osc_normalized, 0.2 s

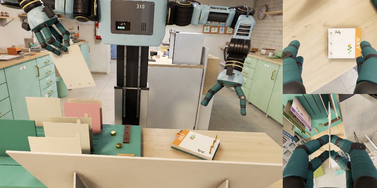R 411 -216 358, -8 49 -87, -91 32 26, 0, tips 19 -6 130, 19 6 130, -19 5 131, -19 -6 130. L 426 347 180, 36 -23 -91, -54 -84 0, 112, tips 18 66 131, 19 -66 131, -19 -66 131, -19 66 131. Base. Camera 1062 40 441, -94 2 -33, 0 100 4

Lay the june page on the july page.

[-0.032, 0.226, -0.024, 0.149, 0.069, -0.158, 1.00, 0.000, 0.000, 0.000, 0.000, 0.000, 0.000, 0.000, 0.000, 0.000, 0.000, 0.000, 0.000, 0.000, 0.000, 0.000, 0.000, 0.000, 0.000, -1.00, 0.000, 0.000, 0.000, 0.000, 0.000, 0.000, 0.000, 0.000, 0.000, 0.000, 0.000, 0.000, 0.000, 0.000, 0.000]
